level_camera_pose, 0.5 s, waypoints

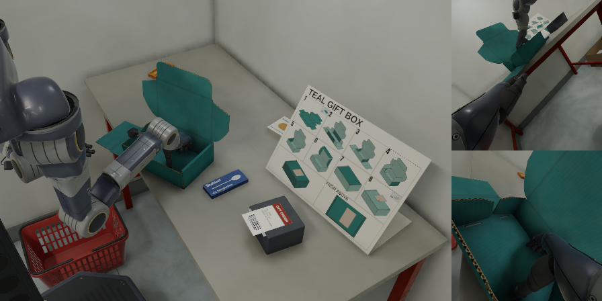R -172 959 1056, 1 100 2, 18 -2 98, 91, tips 14 -8 124, 21 98 125, 4 98 124, -13 100 122, -28 100 105. L -540 1027 1080, 40 91 7, -90 41 -16, 29, tips 56 -104 74, 27 -144 97, 4 -151 106, -17 -145 97, -39 -123 86. Base. Camera 1774, 0 66 75, 100 0 0
R457740514501600502518498598091t500500500i500500500m500500500r500500500l500500500 L365757520540591507410541484029t500500500i500500500m500500500r500500500l500500500 B500500500

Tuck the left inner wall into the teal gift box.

R457743513500600500518500598088t500503501m500500501r500499500 L367766528549587510415550484028t500500501i500501500m500497496
